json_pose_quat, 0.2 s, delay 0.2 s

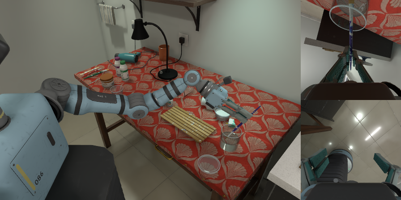R 553 -212 67, 0 0 -100, 0 -100 0, 120. L 680 269 154, 79 -43 -45, 37 90 -21, 6. Camera 417 -304 651, -10 80 -59, 99 7 -7
{"right": {"position": [0.553, -0.212, 0.067], "rotation": [0.000, -1.000, 0.000, 0.001], "gripper": 0.120}, "left": {"position": [0.680, 0.269, 0.154], "rotation": [0.491, 0.109, 0.844, -0.189], "gripper": 0.006}}

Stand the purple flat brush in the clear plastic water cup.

{"left": {"position": [0.675, 0.269, 0.126], "rotation": [0.489, 0.110, 0.844, -0.190], "gripper": 0.000}}
